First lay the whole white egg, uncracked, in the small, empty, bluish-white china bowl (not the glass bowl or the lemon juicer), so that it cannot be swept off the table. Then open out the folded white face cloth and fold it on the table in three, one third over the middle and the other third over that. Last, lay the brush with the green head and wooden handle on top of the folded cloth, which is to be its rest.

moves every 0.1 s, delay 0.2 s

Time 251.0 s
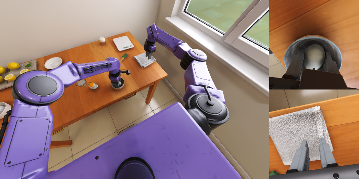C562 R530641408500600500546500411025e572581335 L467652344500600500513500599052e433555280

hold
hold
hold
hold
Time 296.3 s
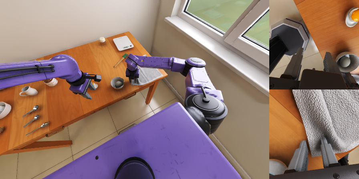C562 R496656354500600499599500488030e576591332 L438614306500600500513500599047e402519242

R500502500500500500470
hold
hold
hold
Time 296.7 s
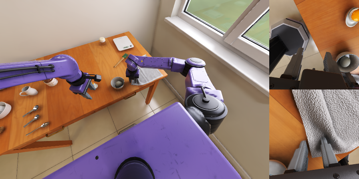C562 R496656354500600500599500488017e576591332 L438614306500600500513500599047e402519242

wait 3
R503491500500496502500
R508479501499492504500
R517466504499487507500
R527460506499484510500
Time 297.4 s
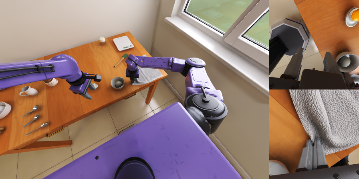C562 R496656354499600500599501489004e577591332 L438614306500600500513500599047e402519242

R538464507500482511500
R546472508500481512500
R550486510501481512500
R552499510501481512500
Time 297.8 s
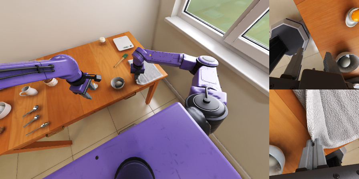C562 R506643356488599498599512508004e592583325 L438614306500600500513500599047e402519242

R548514509502481512500
R542525508502481512500
R530530506502484511500
R519528504502487509500
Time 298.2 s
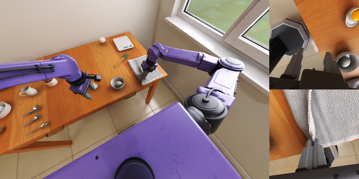C562 R522643359475597495592525529004e606577314 L438614306500600500513500599047e402519242

R510519502502492506500
R504510501502496503532
R501503500
hold
